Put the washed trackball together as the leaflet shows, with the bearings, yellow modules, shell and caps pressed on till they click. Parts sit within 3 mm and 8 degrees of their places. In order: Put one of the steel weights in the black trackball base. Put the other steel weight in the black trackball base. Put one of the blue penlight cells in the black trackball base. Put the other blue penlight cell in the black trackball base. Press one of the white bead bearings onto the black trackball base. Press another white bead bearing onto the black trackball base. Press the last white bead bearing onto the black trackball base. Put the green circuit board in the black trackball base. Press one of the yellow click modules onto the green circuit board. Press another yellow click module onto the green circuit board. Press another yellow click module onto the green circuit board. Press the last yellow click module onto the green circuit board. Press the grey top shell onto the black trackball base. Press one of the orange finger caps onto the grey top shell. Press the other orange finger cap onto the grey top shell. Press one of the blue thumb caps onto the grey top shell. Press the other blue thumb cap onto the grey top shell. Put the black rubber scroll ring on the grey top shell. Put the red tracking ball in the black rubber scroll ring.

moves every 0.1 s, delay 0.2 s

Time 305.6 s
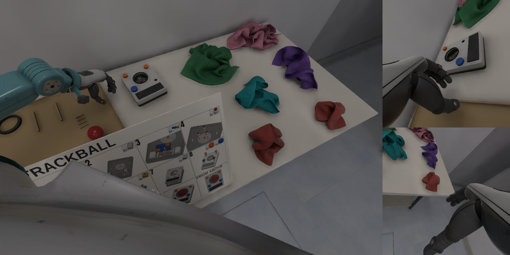C559 R623595278500600500534500594096t515488623i521606624m504606625e612578190 L419625353501600505477506403037t515479624i524427625m506427626e375569263 E520560

L448503460498462500500
L448503460498462501500
L449503460498463500500
L450503460498463500500e520512469
L450504460498462500500e518511475
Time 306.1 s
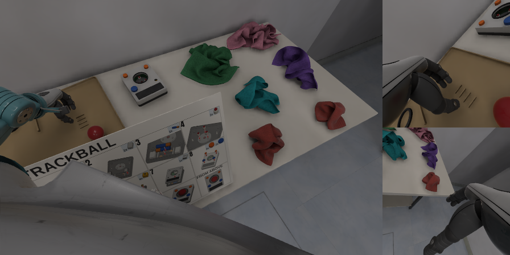C559 R623595278500600500534500594096t515488623i521606624m504606625e612578190 L391624333498600505543505410037t515479624i524427625m506427626e383579236 E520560

L449504460499462500500e517510482
L450504460499462500500
L450504459498463499500
L450504459498463499500
L452506461499463499500e505507504
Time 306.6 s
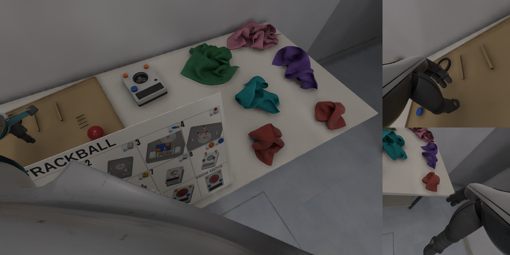C559 R623595278500600500534500594096t515488623i521606624m504606625e612578190 L364624313496600503590504457037t515479624i524427625m506427626e392584227 E520560

L456510464499465499500
L463515470499471499500
L474520477499479499500
L484521485499486499500
L494517493
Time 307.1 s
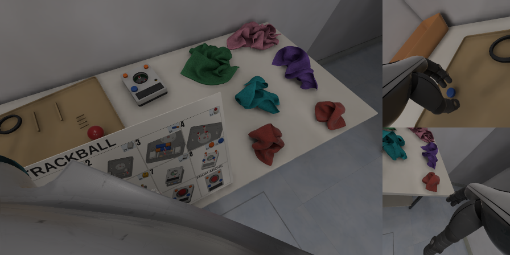C559 R623595278500600500534500594096t515488623i521606624m504606625e612578190 L340628295496600501599503516037t515479624i524427625m506427626e394588230 E520560

L499510498499498500500
hold
hold
hold
hold
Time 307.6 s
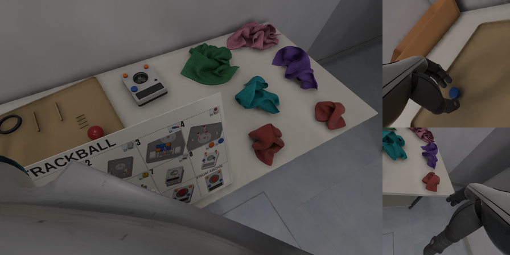C559 R623595278500600500534500594096t515488623i521606624m504606625e612578190 L337633292497600500597503524037t515479624i524427625m506427626e395589232 E520560

L500505500
L499509500
L499509500
L500506501
L500503500
hold
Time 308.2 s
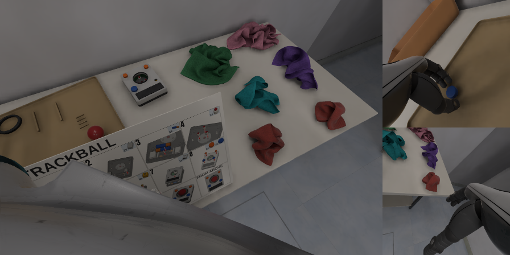C559 R623595278500600500534500594096t515488623i521606624m504606625e612578190 L336636292497600499597503524037t515479624i524427625m506427626e395590232 E520560

hold
Lt500497500i500502500m500504500
Lt500495500i500505500m500506500
Lt500495500m500506500
Lt500496500i500505500m500506500
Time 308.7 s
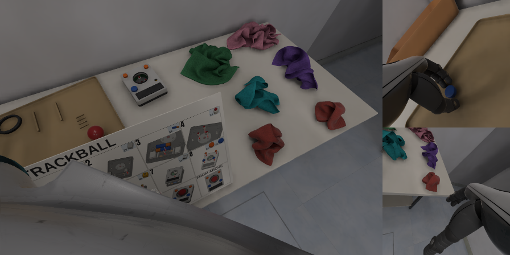C559 R623595278500600500534500594096t515488623i521606624m504606625e612578190 L336637292497600499597503524032t515477624i524429625m506430626e395590232 E520560

Lt500496500i500505500m500506500
Lt500496500i500505500m500506500
Lt500496500i500505500m500506499
Lt500501500i500505500m500501499
Lt500497499i499501500m500502499
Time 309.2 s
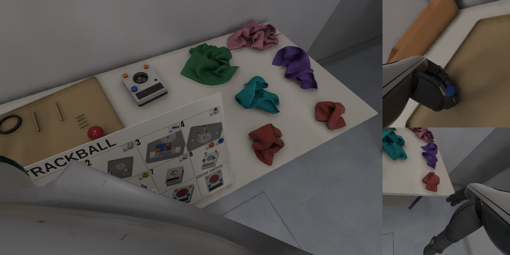C559 R623595278500600500534500594096t515488623i521606624m504606625e612578190 L336637292497600499597503524020t515472625i524436625m506438626e395590232 E520560

Lt500492498i499501499m500503499
Lt501490498m500504499
Lt501492498i499502499
Li499504499m500505498
Lt500493498
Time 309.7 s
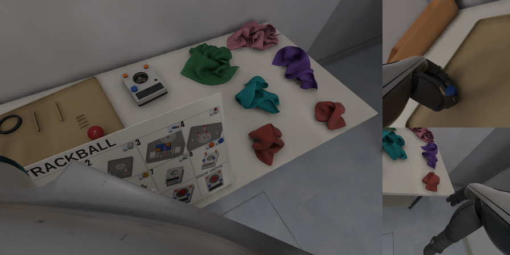C559 R623595278500600500534500594096t515488623i521606624m504606625e612578190 L336637292497600499597503524019t516471624i524436625m506438626e395590232 E520560

L501496501
L502490502
L508477506499501500500e493494500
L516467512500502500500
L527466521500503500500t500492498
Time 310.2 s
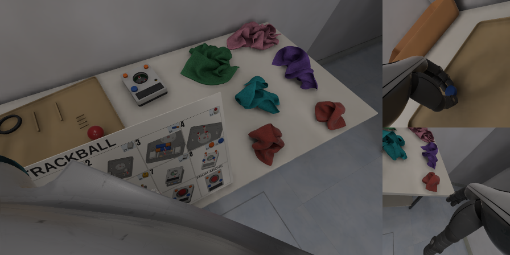C559 R623595278500600500534500594096t515488623i521606624m504606625e612578190 L338632293497600499597503524019t515471624i524437625m506438626e394589232 E520560

L538473529500504499500t500491498
L546484534499506499500t500490498i500504499m500506498e496505522
L548494536499506500500e498506526
L541499531500505500500e500506524
L531500524500504499500
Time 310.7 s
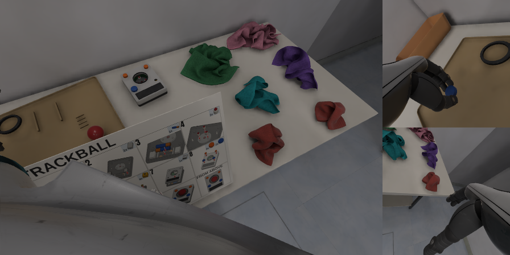C559 R623595278500600500534500594096t515488623i521606624m504606625e612578190 L358620308497600499599504516018t515471624i524437625m507438626e392590241 E520560

L526500520500503499500e499503518
L527499522501504500500e473476518
L536499528501505500500e450447531
L545501532500505499500e456443550
L547501533499505499500e477457560
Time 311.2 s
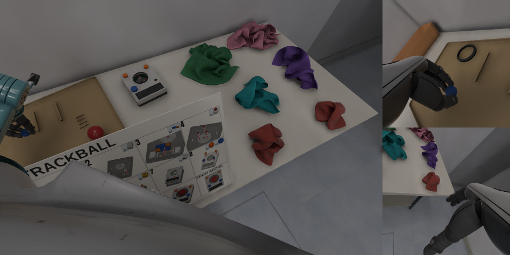C559 R623595278500600500534500594096t515488623i521606624m504606625e612578190 L376620321496600501600504508018t515471624i524437625m507438626e382581254 E520560

L546500534499505499500e494471561
L542499531500505498500e504480555
L537499528500504498500e509486546
L535500526500504499500e514490542
L535500526500504499500e517491540
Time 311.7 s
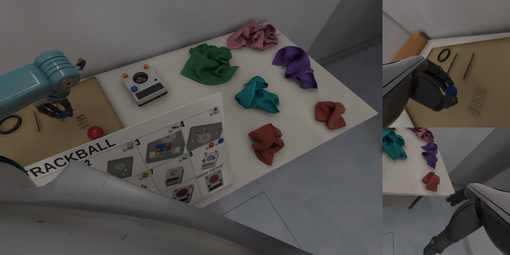C559 R623595278500600500534500594096t515488623i521606624m504606625e612578190 L399620337496600499600504499018t515471624i524437625m507439626e378566283 E520560

L535499527500505499500t502490497e519493537
L536499527501505499500e522495535
L541500530501505499500e529498536
L547500535500506499500e537500538
L551499538500507499500e544503536
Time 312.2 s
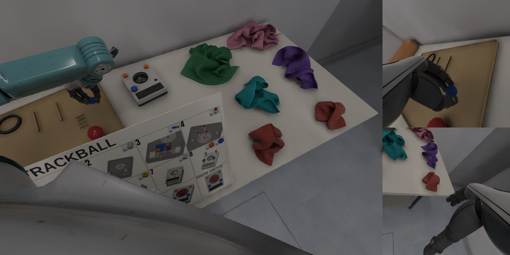C559 R623595278500600500534500594096t515488623i521606624m504606625e612578190 L418621352497600500600503491018t516471624i524437625m507439626e391564304 E520560

L552499538501507500500e548505532
L552499538501506500500
L551500538501506500500
L549502536501506499500
L545504532501506499500
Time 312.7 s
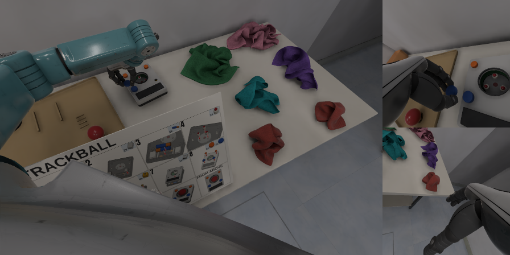C559 R623595278500600500534500594096t515488623i521606624m504606625e612578190 L446621372497600500598503479018t516471624i524437625m507439626e417566320 E520560

L535509525501505500500
L524514517501503500500
L512514509
L505510504500501499500
L501506501
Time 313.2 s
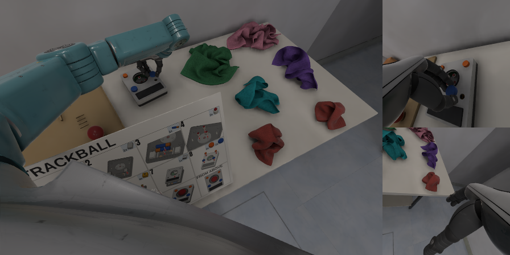C559 R623595278500600500534500594096t515488623i521606624m504606625e612578190 L462625384497600500596503473018t516471624i524437625m507439626e439566325 E520560

hold
hold
hold
L500501499501500499500
L501503499502500498500
L501504499t500490498i499505499m499505498
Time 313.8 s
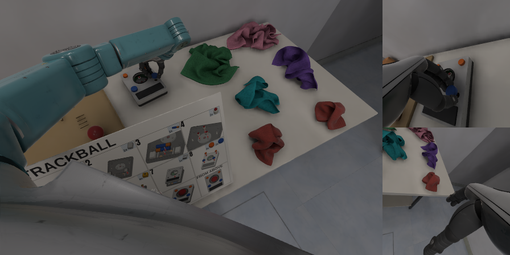C559 R623595278500600500534500594096t515488623i521606624m504606625e612578190 L463627384498600501596502472018t516471624i524437625m507439626e439567324 E520560

L501504499
L501504500
L500504500t500493498i499504499m500504499
L500504500i499503499m500503499
L500504500
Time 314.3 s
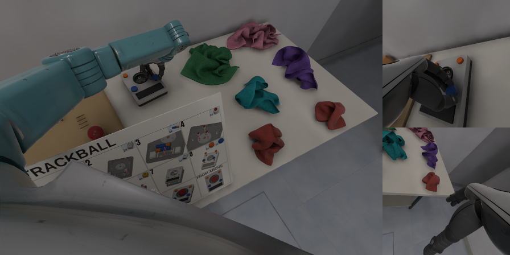C559 R623595278500600500534500594096t515488623i521606624m504606625e612578190 L463629384499600502596501472018t515471624i524437626m506439626e439568324 E520560

L500504500
L500503500
L500503500
Lm500504498
L500500500t500492498i500505498
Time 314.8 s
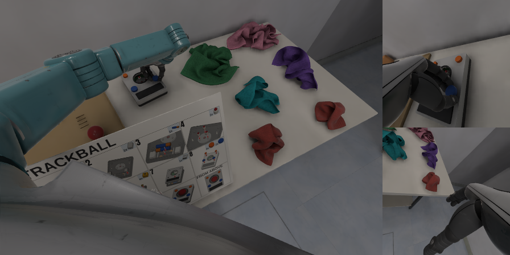C559 R623595278500600500534500594096t515488623i521606624m504606625e612578190 L463630384499600502596501472018t515471624i524436625m506438626e439569324 E520560

Lt500491498m500505498
hold
Lt501491498i499504499
hold
hold
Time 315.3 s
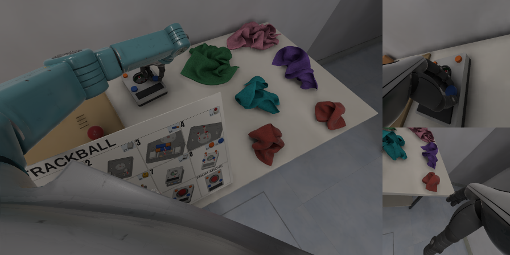C559 R623595278500600500534500594096t515488623i521606624m504606625e612578190 L463630384499600502596501472018t515471624i525437625m506438625e439569324 E520560

L501500500t501493498m500504499
L501499500t501494499i499503499m500503499
Lt500498500i500501500m500501500
Lt500501500i500499500m500500499
L500500500t500501500i500499500m500499500
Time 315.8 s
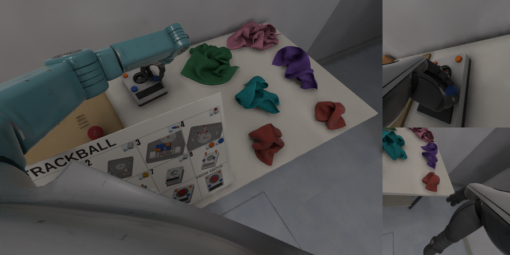C559 R623595278500600500534500594096t515488623i521606624m504606625e612578190 L463630384499600502596501472019t515471624i524436625m506438626e439569324 E520560

L500500500t500502500i500498500m500498500
Lt500502500i500498500m500497500
Lt500505500i500494500m500492500
Lt500506500i500493500m500491500
Lt500505500
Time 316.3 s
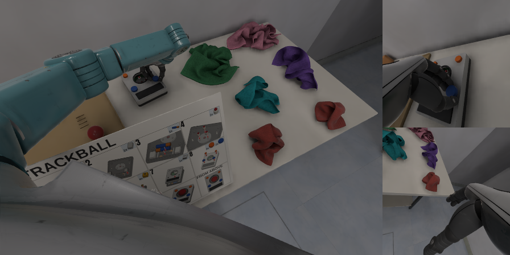C559 R623595278500600500534500594096t515488623i521606624m504606625e612578190 L463630384499600502596501472026t515474625i524433625m506433626e439569324 E520560

hold
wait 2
L500499500
L500493500
L499488500
L493490502
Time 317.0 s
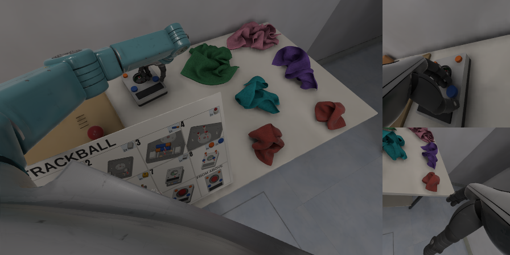C559 R623595278500600500534500594096t515488623i521606624m504606625e612578190 L463630384499600502596501472037t515479624i524427625m506427626e439568324 E520560

L487495504
L484499505
L485501504
L490501502
hold
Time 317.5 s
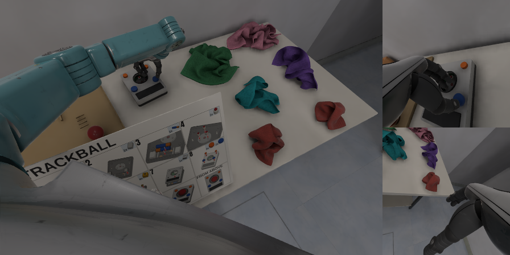C559 R623595278500600500534500594096t515488623i521606624m504606625e612578190 L458626386499600502596501472037t515479624i524427625m506427626e434567324 E520560

hold
hold
L500501500
L500503500
L500505500
L500506500
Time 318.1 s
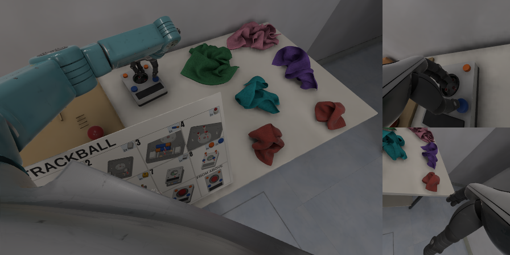C559 R623595278500600500534500594096t515488623i521606624m504606625e612578190 L456627386499600502596501472037t515479624i524427625m506427626e433567324 E520560

L500505500
L500507500
L500508500t501501500
hold
L500501500t502501500
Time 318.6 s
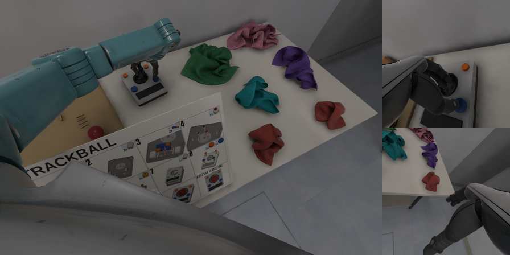C559 R623595278500600500534500594096t515488623i521606624m504606625e612578190 L456628387500600503596501472037t514479624i524427625m506427626e434568324 E520560

hold
Lt502501500
hold
Lt502501500
Lt502501501
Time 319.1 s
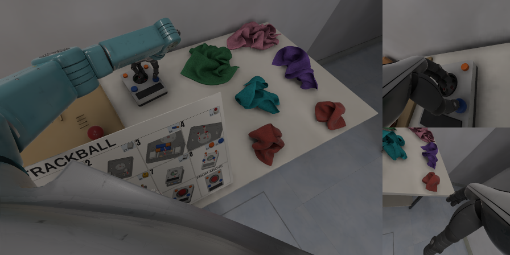C559 R623595278500600500534500594096t515488623i521606624m504606625e612578190 L456628387500600502596501472037t515479624i524427625m506427626e434568324 E520560

L500499499
L499496499
L496493498500499500500
L489491496501497500500t499500500
L478492491500495500500t499504499i499496500m500496499
L464496486500491500500t499509499i499490500m500491499
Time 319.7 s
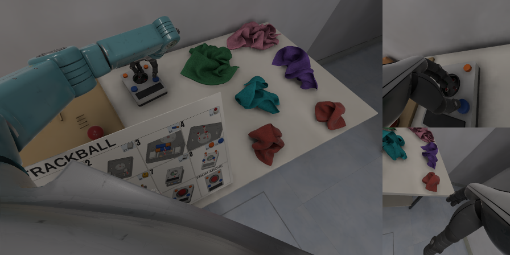C559 R623595278500600500534500594096t515488623i521606624m504606625e612578190 L454626385499600503597501474038t516480625i524427625m506427626e431567323 E520560

L452499481500488500500t499514500i500485500m500486500
L444501477499486500500t500517500i500483500m500483500
L440500476499485500500t500517500i500484500m500482500
L439500476499485500500t500513500i500490500e456491481
L439500475499485500500i500494500
